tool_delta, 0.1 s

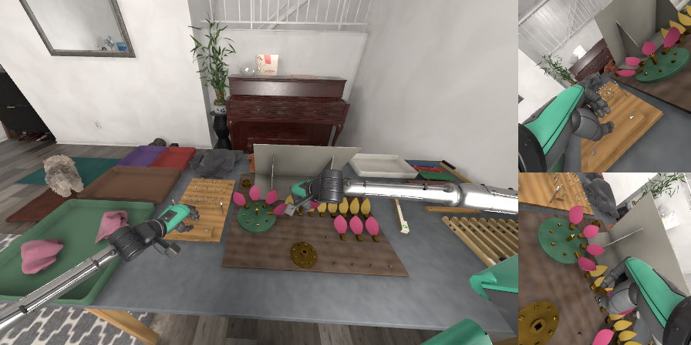R 153 445 402, 23 97 12, -43 -1 90, 3, tips 15 33 124, 16 57 126, 7 45 63, -10 43 56, -22 41 51. L -227 512 386, 14 91 40, -31 42 -85, 15, tips 15 -31 125, 21 -62 126, 4 -62 126, -12 -62 122, -28 -65 109. Base. Camera 592, 1 60 80, 100 -2 0

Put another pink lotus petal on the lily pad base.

R512511497504500516497t502519493i504479491m500500500r500500500l500500501 L500500500500500500499t500500500i500500500m500500500 B500500500
